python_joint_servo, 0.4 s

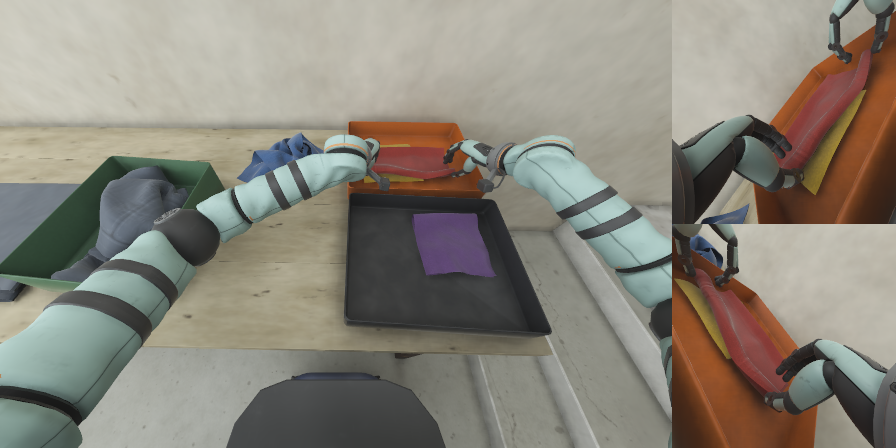R joints 46 62 -21 95 71 -52 26, 662 -300 843, 33 12 -94, 88 31 35, 26, tips 13 20 105, 18 59 105, 3 59 105. L joints 80 19 -53 78 39 -70 71, 667 -89 843, 32 -14 -94, -86 37 -35, 26, tips 13 -20 104, 18 -59 105, 3 -58 105. Torso joints 139. Base. Head 0 40. Camera 214 -1 1238, 56 0 -83, 0 -100 0
right.servo_j([0.807, 1.078, -0.374, 1.659, 1.235, -0.902, 0.450])
right.gripper.move(0.026)
right.move_thumb(0.013, 0.020, 0.105)
right.move_index(0.018, 0.059, 0.105)
right.move_middle(0.003, 0.059, 0.105)
left.servo_j([1.398, 0.332, -0.931, 1.355, 0.682, -1.214, 1.232])
left.gripper.move(0.026)
left.move_thumb(0.013, -0.020, 0.104)
left.move_index(0.018, -0.059, 0.105)
left.move_middle(0.003, -0.058, 0.105)
torso.move(0.139)
base.move(0.000, 0.000, 0.000)
head.move(0.000, 0.699)

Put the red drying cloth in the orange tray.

right.servo_j([0.888, 1.131, -0.414, 1.666, 1.359, -1.066, 0.521])
left.servo_j([1.449, 0.329, -0.894, 1.360, 0.864, -1.378, 1.224])
left.gripper.move(0.027)
left.move_thumb(0.013, -0.019, 0.105)
